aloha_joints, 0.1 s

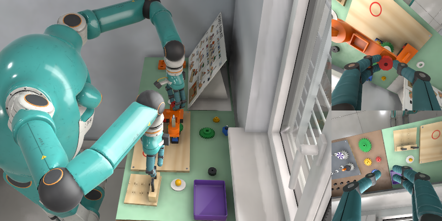R joints 84 85 -49 124 101 -96 -21, 397 -269 262, 0 0 -100, 13 99 0, 25, tips 0 -21 145, 12 21 146, -12 21 146. L joints 96 60 -75 114 -91 84 -165, 439 139 168, 0 0 -100, -51 86 0, 22, tips 0 20 145, 12 -20 146, -12 -19 146. Torso joints 438. Base. Camera 494 -1020 1114, -6 76 -65, 100 6 -3
[1.676, 1.054, -1.300, 1.989, -1.581, 1.471, -2.873, 0.18, 0.000, 0.020, 0.145, 0.012, -0.020, 0.146, -0.012, -0.019, 0.146, 1.463, 1.483, -0.858, 2.166, 1.765, -1.676, -0.372, 0.20, 0.000, -0.021, 0.145, 0.012, 0.021, 0.146, -0.012, 0.021, 0.146, 0.438, 0.000, 0.000, 0.000]

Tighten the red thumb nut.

[1.673, 1.054, -1.297, 1.990, -1.582, 1.473, -2.734, 0.20, 0.000, 0.022, 0.145, 0.012, -0.022, 0.146, -0.012, -0.021, 0.146, 1.463, 1.483, -0.857, 2.167, 1.765, -1.676, -0.371, 0.20, 0.000, -0.021, 0.145, 0.012, 0.021, 0.146, -0.012, 0.021, 0.146, 0.438, 0.000, 0.000, 0.000]
